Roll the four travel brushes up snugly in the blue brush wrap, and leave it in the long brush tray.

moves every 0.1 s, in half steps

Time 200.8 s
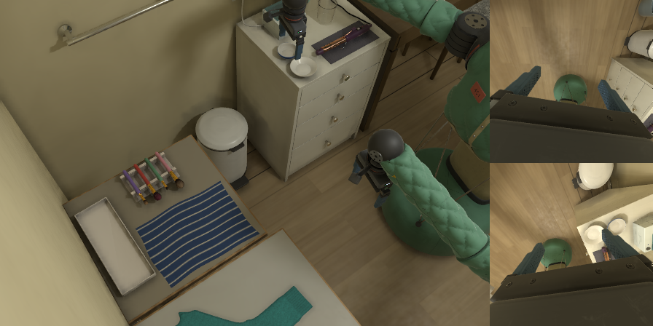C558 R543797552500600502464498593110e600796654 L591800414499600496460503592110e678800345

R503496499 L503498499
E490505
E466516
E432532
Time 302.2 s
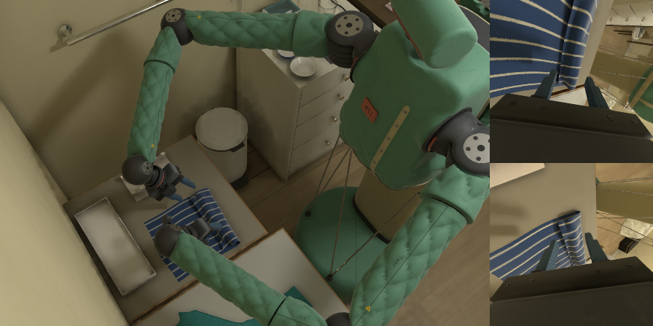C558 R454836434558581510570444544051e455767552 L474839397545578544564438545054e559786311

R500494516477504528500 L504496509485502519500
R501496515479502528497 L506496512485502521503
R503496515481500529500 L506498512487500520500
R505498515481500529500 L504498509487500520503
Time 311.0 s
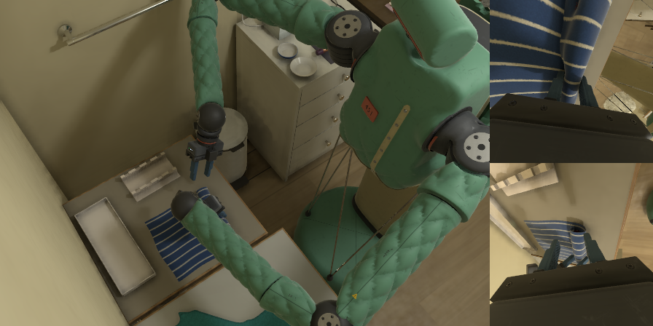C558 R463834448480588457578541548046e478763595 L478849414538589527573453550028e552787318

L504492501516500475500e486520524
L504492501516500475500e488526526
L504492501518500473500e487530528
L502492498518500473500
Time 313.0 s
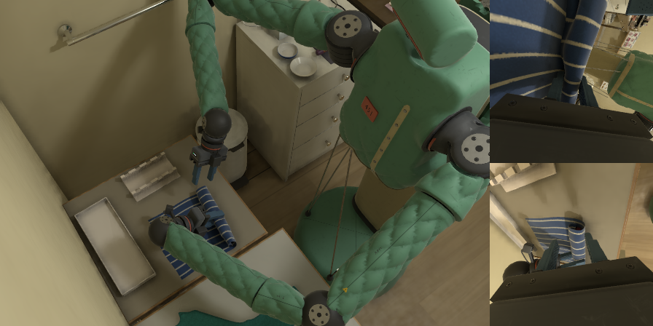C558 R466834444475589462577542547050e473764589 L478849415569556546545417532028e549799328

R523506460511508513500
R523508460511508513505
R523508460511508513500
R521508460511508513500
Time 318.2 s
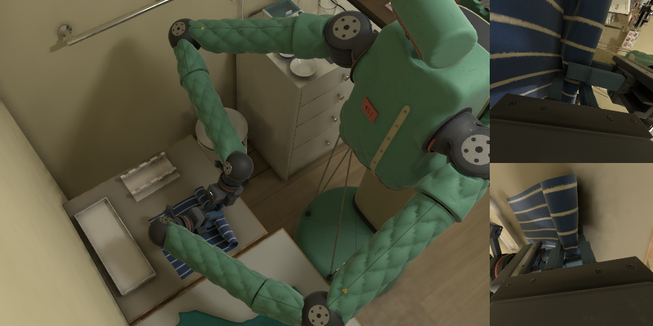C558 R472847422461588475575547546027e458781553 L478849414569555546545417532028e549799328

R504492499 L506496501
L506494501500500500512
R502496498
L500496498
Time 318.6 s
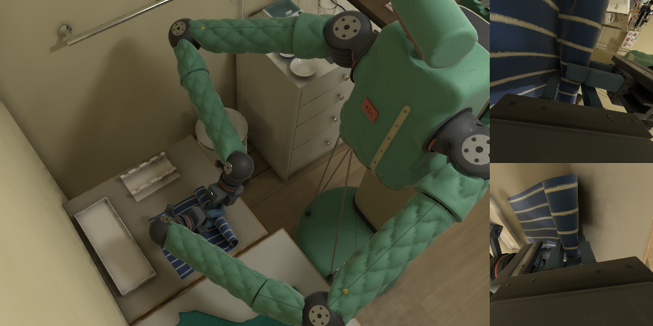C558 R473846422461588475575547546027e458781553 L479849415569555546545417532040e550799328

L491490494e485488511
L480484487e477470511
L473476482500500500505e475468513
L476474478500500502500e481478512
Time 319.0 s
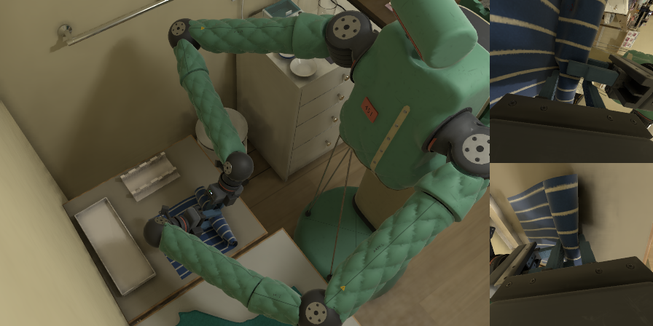C558 R473846422460588475575547546025e458781553 L475846412569555546545417532045e547794328

R504496501500500500497 L495480470499500504500e495484497
L513484460497500503503e507474479
L527488443497500505500e521474464
L536490430497500505503e533482454
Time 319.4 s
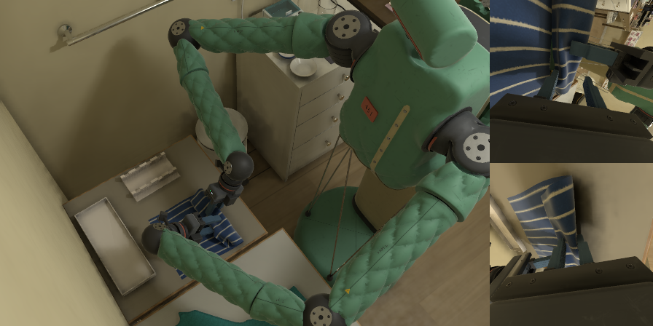C558 R473846422461588475575547546022e458780553 L476843404568558545547419533048e550788322

R502498498 L543492422497500505500e543490448
R502496500 L492498519500500500500e479508528
L473498553503500497500
R499498504500500500504 L488500536
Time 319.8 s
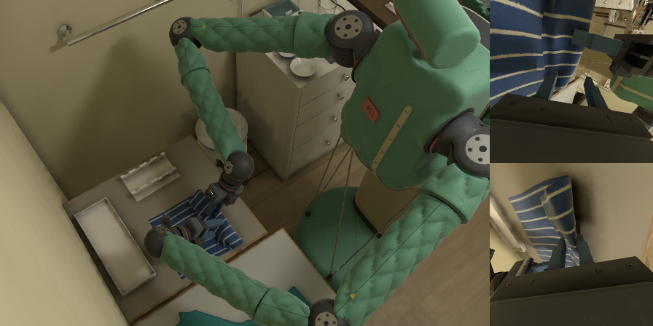C558 R473845422460588475575547546022e459780554 L477842402567558545548419533051e550788321

R502500500
hold
R505496497500500500497
hold
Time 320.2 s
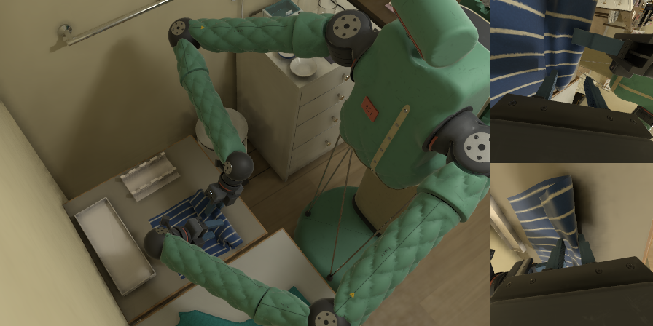C558 R473846422461589475575546546026e458780553 L477842402567558546548419533051e551788320

hold
R502498500500500500508 L490492498500500500497
R502498500500500500521 L479488491500500500508
R502498498 L469486485
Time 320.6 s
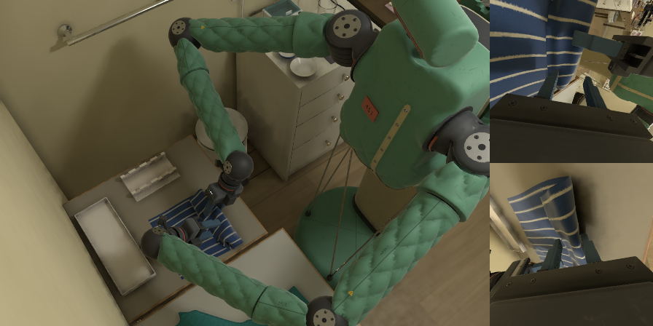C558 R473846422461589475576546546044e458780554 L474841401567558546548419533048e549787322

R504500499500500502508 L461486481500500502497e466484525
R508500502 L457490482e460480530
R511496507500500500500 L456496484499500504500e463488537
R517484508500500498500 L456502486497500505497
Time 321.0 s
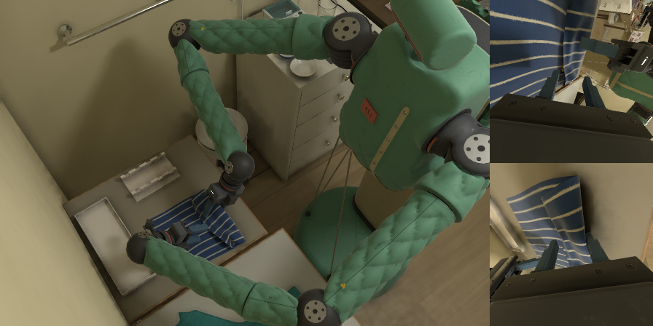C558 R473846423461588475575547546052e458781554 L464840397567559546549419534045e544783326

R524478510503500497507 L459510489497500505500
R526470510503500495500 L457518490497500505497
R527466508506500493508 L456524494497500505500
R519474504511500486500 L464524498497500505497
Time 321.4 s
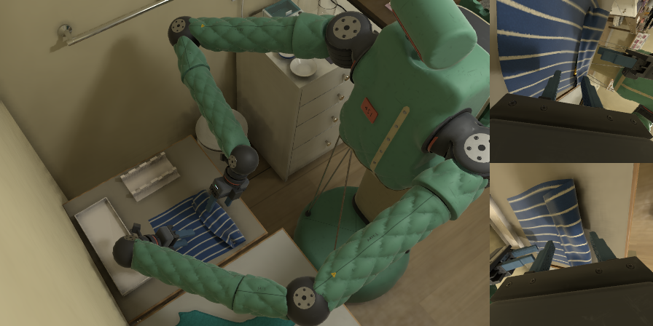C558 R478841425464590477577543547067e458779554 L454844395565562544551422535039e538783334

R513486499516500477509 L475518501
R504490493517500471500 L487510501498500502497
R501492488519500470509 L500502500
R496494481519500470500 L504498499500500502497
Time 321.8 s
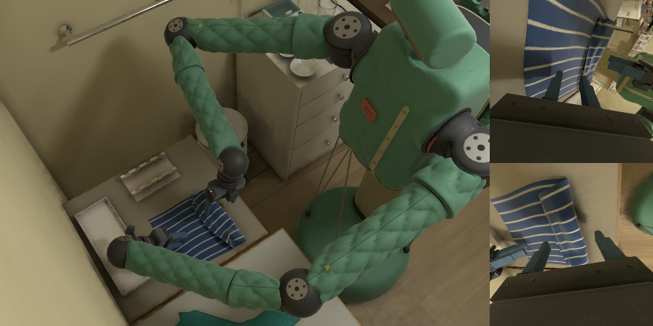C558 R479839424480597487583524551085e456776549 L450847395564564543552423536033e536784338

R490494473519500471505
R487494475516500477500e487494458 L504496501500500500497
R488496481510500484500
L504496501500500500497
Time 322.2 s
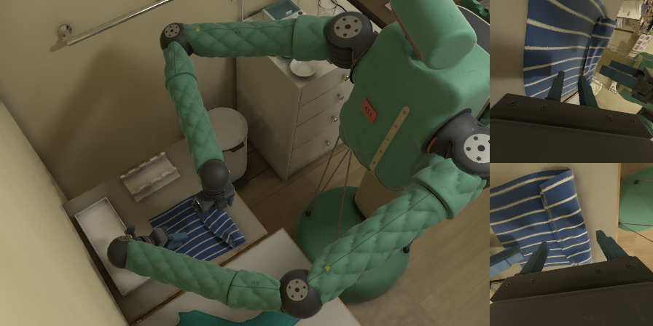C558 R476839419501600500585499553090e453775541 L450847395564564543552423536027e535784338

R498498498
R502496500500500500500 L504496499500500502497
hold
L502498498500500500497
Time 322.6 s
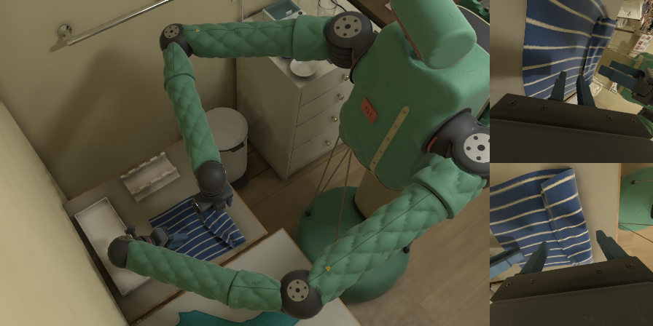C558 R476839419502600501585498553090e453775541 L450847395563564543553423537021e536784337

R502498498 L502498500
L502496500500500500497
hold
L504496499502500500497
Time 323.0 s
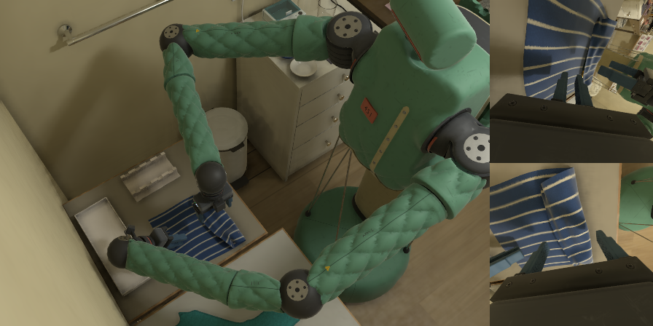C558 R476839418502600501585498553090e453775541 L450847395563564543553423537015e536784338

L504496499
L502496498500500500497
hold
L504496501500500500497
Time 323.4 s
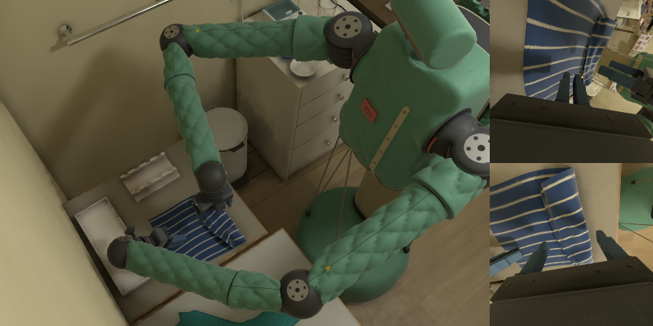C558 R476839418502600501585498553090e453775541 L450847395564564544553423536008e536784338

hold
hold
R504502501500502500503 L503502503500500502500
R506508501500502500497 L505506505
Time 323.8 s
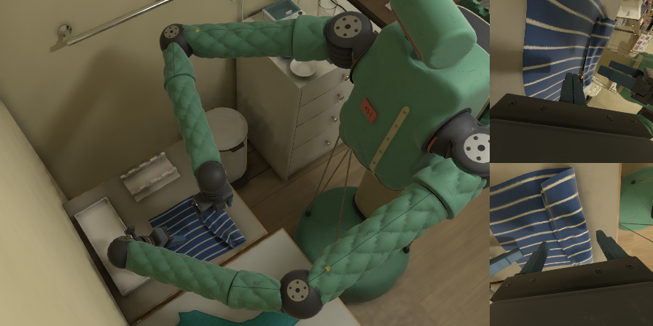C558 R476839419502600501585498552090e453775541 L450847395563564543553423536000e536784337

R506516501500504500500 L506512508497500503500e487504520
R508520502500504500497 L506516510e487504520
R508522502500504500500 L505514507497500503500
R506522501500504500500 L503510503
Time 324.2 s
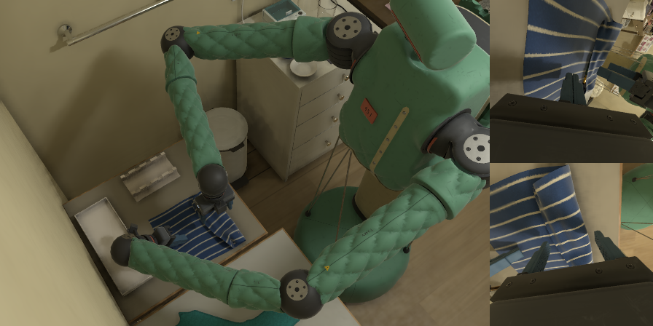C558 R477844419502600501587498550084e454778541 L451851397562566542554425537000e536784337

R504522501502504500500 L502506498500500502500
R504522501502502500497 L504506499
R502522500 L504504501
R502520500
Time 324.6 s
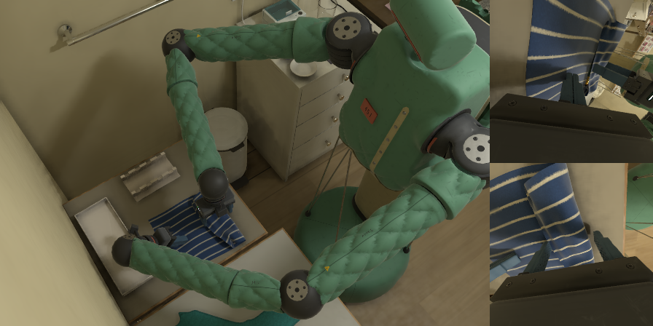C558 R477850419502600501588497548081e454780541 L451852397562566542555425538000e536785338

R502516498
R502510498
R502504498
R502500498500500502503
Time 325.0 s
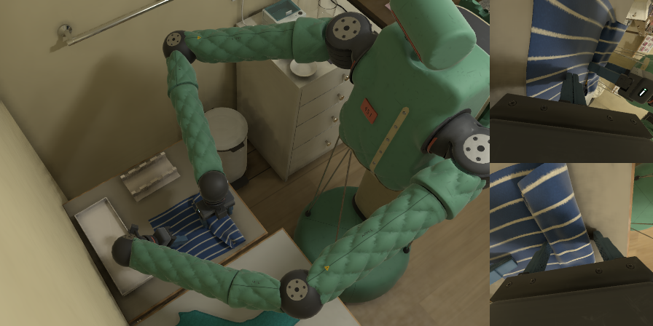C558 R477852419502600501588498548081e455782541 L451852397562566542555425538000e536785338

hold
R502498498500500500497
hold
hold
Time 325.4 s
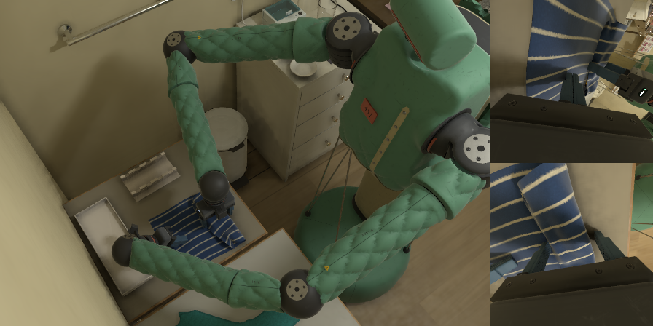C558 R477852419502600501588498548081e455782541 L451852397562566542555425538000e536785338

hold
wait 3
R504498501500500500503 L504500499
hold
L504498501
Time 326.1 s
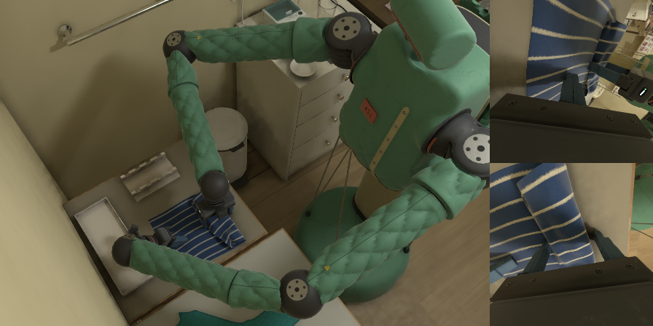C558 R477852419501600501588498548084e455782541 L451852397562566542555425538000e536785338

R502498498500500500497
hold
hold
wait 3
R502496500
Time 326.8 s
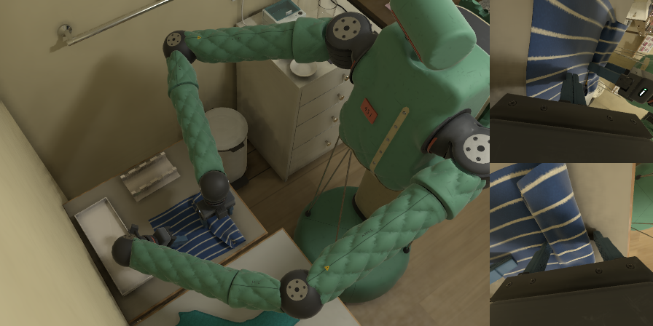C558 R477852419501600501588498548081e455782541 L451852397562566542555425538000e536785338

R502496502500500500497
R500496500
R500494500500500500497
hold
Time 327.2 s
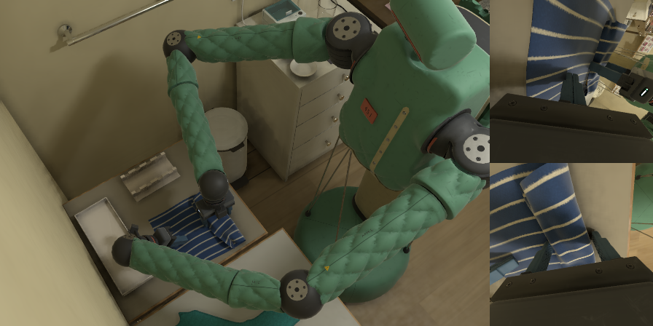C558 R476852420501600501588498548075e455782541 L451852397562566542555425538000e536785338

R502496498500500500497
R504498501
R506498501500500500497
R507496504
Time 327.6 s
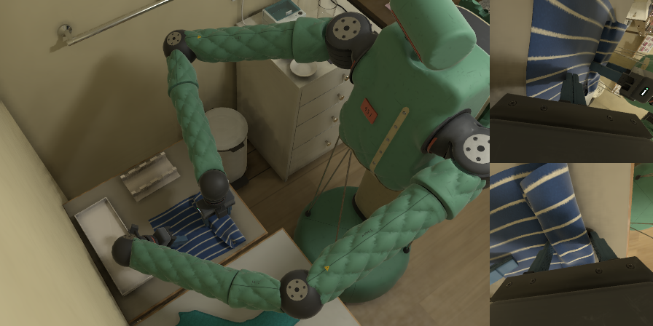C558 R477852420502600500588498548069e455782542 L451852397562566542555425538000e536785338

R508496502500500500497e499496496
R508496502
R508498502500500500497
R507500504
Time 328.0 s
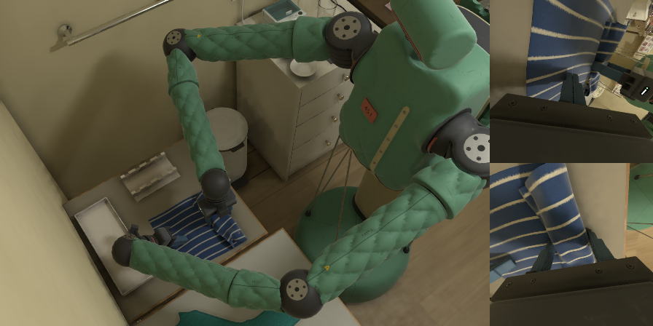C558 R478852420502600500588498548063e455781542 L451852397562566542555425538000e536785338

R508496502502500500497
R508496502
R508496502500500500497
R507496504
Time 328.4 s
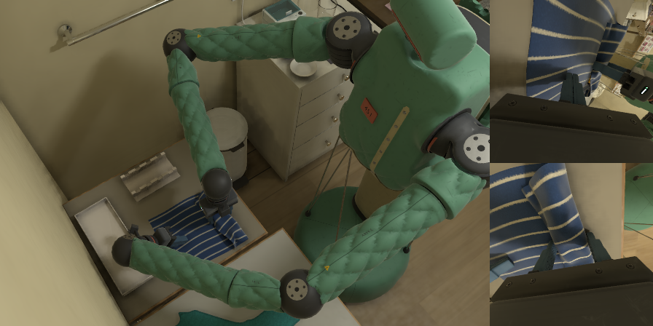C558 R479852421502600501588498548057e455781542 L451852397562566542555425538000e536785338

R509496504500500500497
R510498502
R508498502500500500497
R508498502
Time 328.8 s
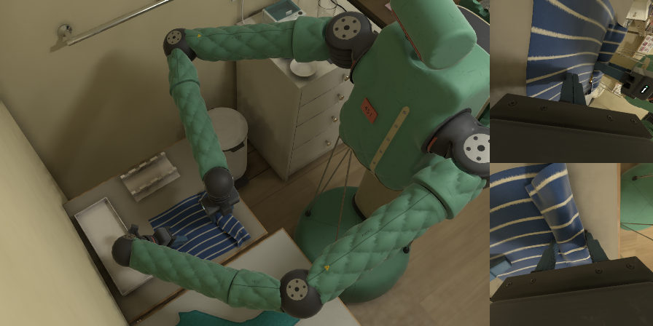C558 R480852422502600501588498548052e455781543 L451852397562566542555425538000e536785338

R507498504500500500497
hold
R504498501500500500497
hold
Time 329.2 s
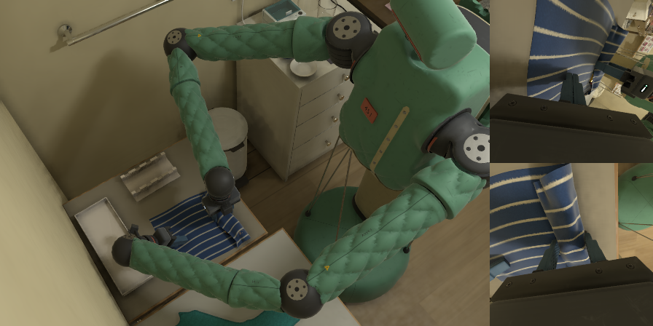C558 R481852422502600501588498548047e455781543 L451852397562566542555425538000e536785338

hold
hold
hold
R502496498500500500504 L504492499500500500507
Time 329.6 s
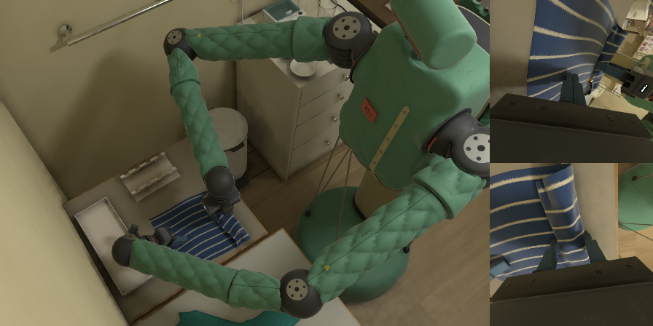C558 R481852422502600501588498548047e455781543 L451852397562566542555425538000e536785338

L505484495500500500510
R500498502 L507474489
R499500504 L510468484500500502507
R498500508 L517472477499500504500
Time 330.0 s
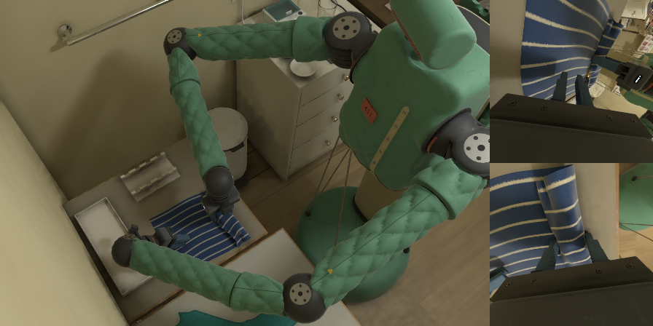C558 R480852423502600501588498548051e455781544 L452847395561567542555426538017e537783335

R498498510 L526478469497500505507
R496498509 L539482454496500507500e526486457
R496498507 L552482444496500507507e540484443
R499498506 L559484438496500507500e547490439
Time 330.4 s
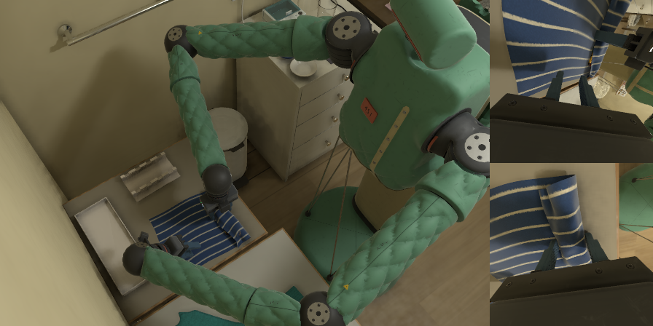C558 R479852425502600501588498548051e456781546 L461844384558572540559430540031e545779322

R502498502500500502497 L565488439496500507507e553494440
L563488449496500507500e551494446
R502498500 L557488464494500507504e543492456
R502498500502500500497 L547492482491500510500
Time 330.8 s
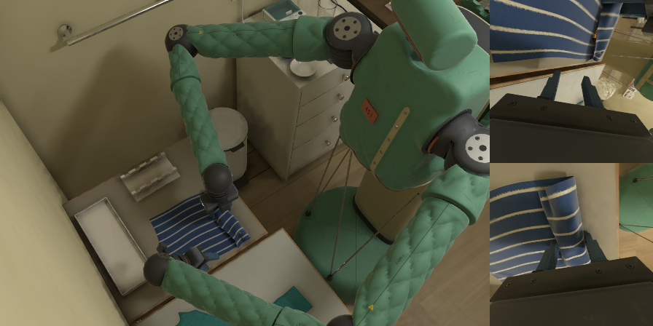C558 R479852425501600500588499548046e456781547 L474842375553577537563436543042e558776308

L540492497490500518500
R502498500500500500497 L539492507486500524500
L541492511484500525505
R504498501500500500497 L542494512484500527500
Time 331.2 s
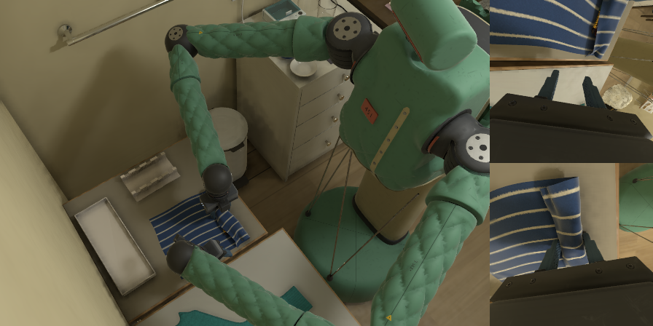C558 R479852425501600501588498548040e456781547 L482840376538588528573453549047e567772299

L542494512483500529500e531478474
R502498498500500500497 L543494510481500529500
L539492509482500527504
R502498500500500500497 L535494508484500527500
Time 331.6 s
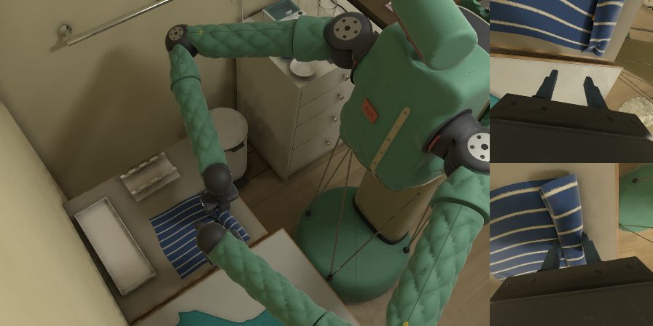C558 R479852425502600500588498548035e456781547 L490838379518597515581477554051e575767293

L529496509483500529500
R502498498500500500497 L524496510483500529500
L523496509482500527500
R502498500500500500497 L522498513482500527500e503488497
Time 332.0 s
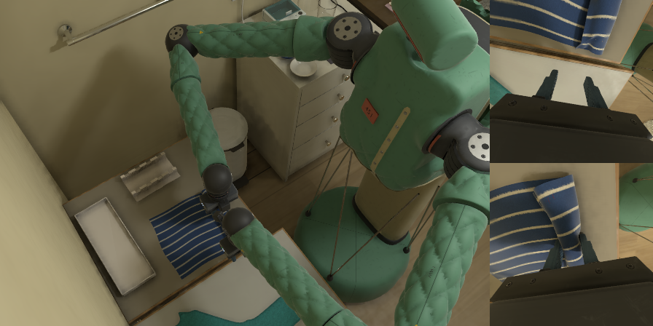C558 R479852425502600500588498548029e456781547 L496837381497600501583502555051e580764290

L521496517484500527500e498490500
L518494519483500529500
L514494518481500529500
L512494519481500529500
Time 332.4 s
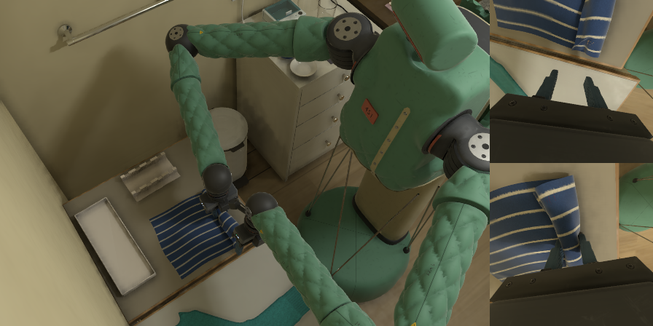C558 R479852425502600500588498548029e456781547 L500835385476596488580527554051e579762290

L508498518484500527500
R502498498502500500504 L507498516487500522500
L504496511490500516500
R502498498500500500497
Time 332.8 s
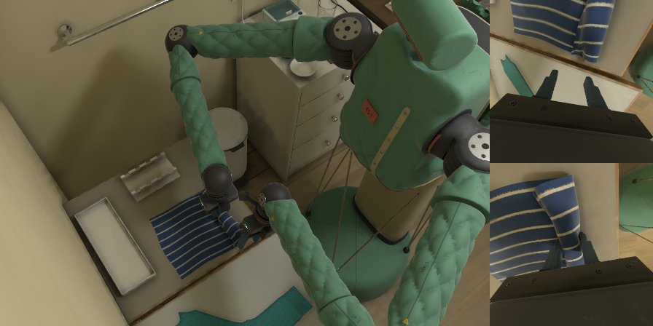C558 R479852425502600501588498548033e456781546 L501834389462590480575543550051e575763292

hold
hold
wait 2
L504496501
hold
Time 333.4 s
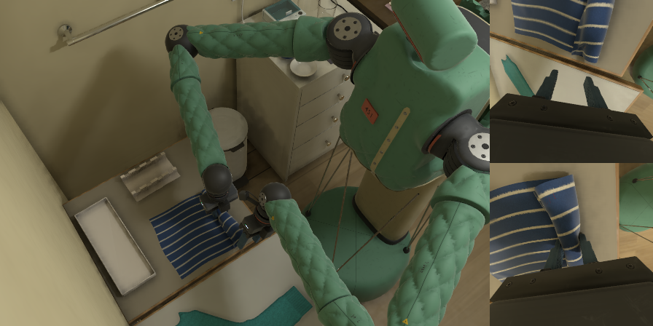C558 R479852425502600501588498548030e456781546 L501834389462590480575543550051e575763293

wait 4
L502500498
hold
hold
hold
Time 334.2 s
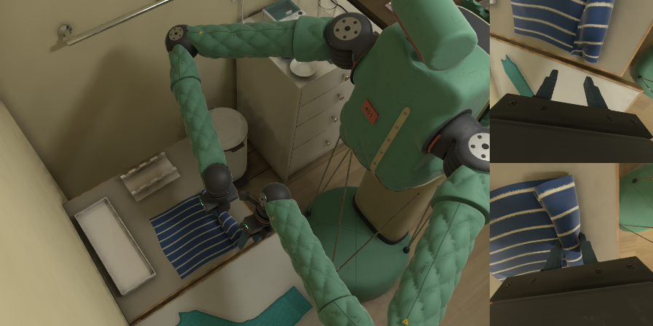C558 R479852425502600501588498548030e456781547 L501834389462590480575543550051e575763293

R504496501500500500497
R504496501500500500508
R502496500500500500497 L504498501
hold
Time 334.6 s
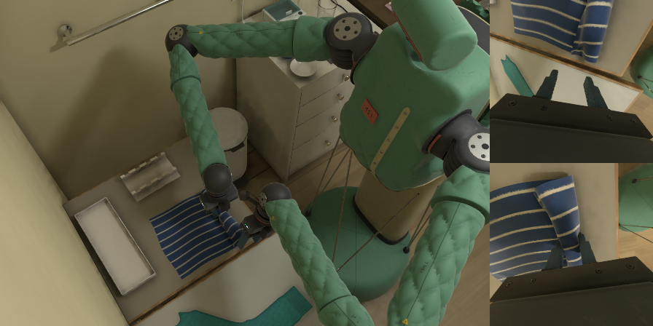C558 R479852425502600501588498548027e456781547 L501834389462590480575543551051e575763293

hold
hold
hold
hold
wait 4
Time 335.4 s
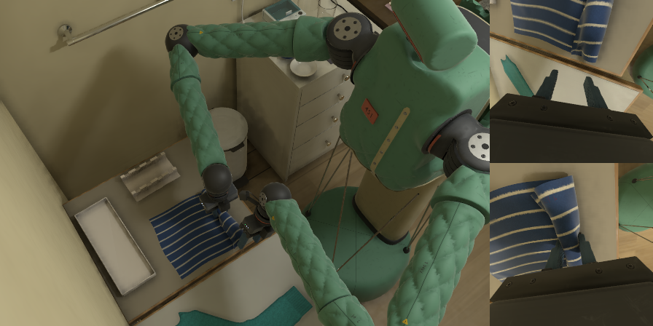C558 R479852425502600501588498548027e456781547 L501834389462590480575543550051e575763293

hold
hold
hold
L500498492503500495497
L495500485507500487500
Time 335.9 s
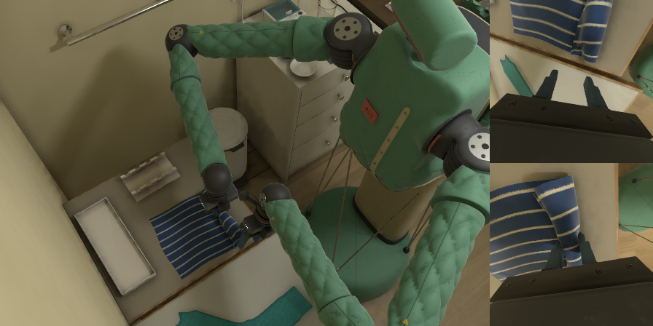C558 R479852425502600501588498548027e456781547 L501835389463591480575542551051e576763292

L489500477513500480500
L485500476516500475497e512490492
L481500475519500471500
L480500479519500471497
